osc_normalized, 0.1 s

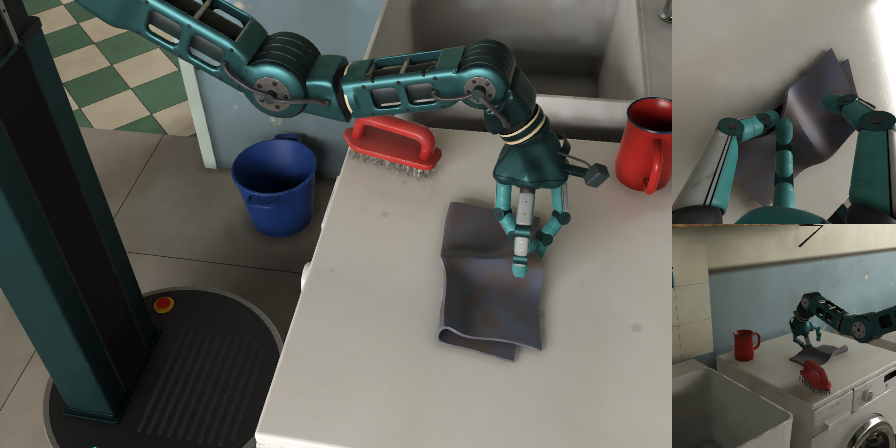R 706 -113 40, 3 -42 -91, -90 -41 16, 38, tips 0 -16 154, 50 29 152, 7 -4 139. Camera 672 -850 807, -20 68 -70, 97 22 -7

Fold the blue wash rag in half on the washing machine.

[0.000, 0.000, 0.000, 0.000, 0.000, 0.000, 0.44, 0.000, 0.000, 0.000, 0.000, 0.000, 0.000, 0.013, -0.006, -0.013]
